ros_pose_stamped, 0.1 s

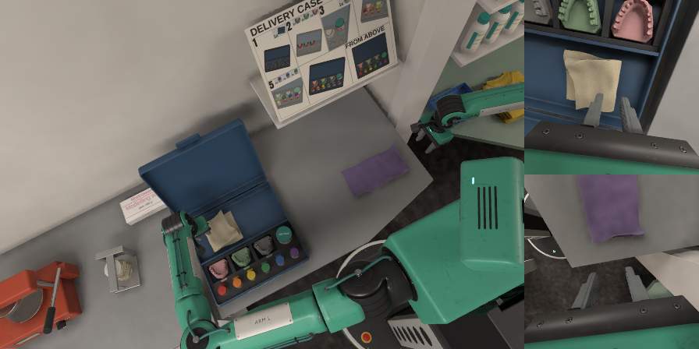R 416 -239 106, 0 14 -99, 100 0 0, 45. L 493 602 88, 2 -13 -99, 0 99 -13, 28. Base. Camera 55 383 1365, 39 -5 -92, -43 -89 -14
right_pose: {position: {x: 0.4165, y: -0.2392, z: 0.1058}, orientation: {x: -0.706, y: -0.705, z: -0.050, w: 0.050}}
right_gripper: {position: 0.0452}
left_pose: {position: {x: 0.4931, y: 0.6020, z: 0.0883}, orientation: {x: 0.000, y: 0.998, z: -0.066, w: 0.010}}
left_gripper: {position: 0.0279}
base: {forward: 0.0000, left: 0.0000, turn_left: 0.000}

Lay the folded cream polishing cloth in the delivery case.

right_pose: {position: {x: 0.4166, y: -0.2393, z: 0.1058}, orientation: {x: -0.706, y: -0.705, z: -0.050, w: 0.050}}
left_pose: {position: {x: 0.4921, y: 0.5927, z: 0.0992}, orientation: {x: -0.001, y: 0.999, z: -0.049, w: 0.010}}
left_gripper: {position: 0.0344}
base: {forward: 0.0000, left: -0.0002, turn_left: 0.000}
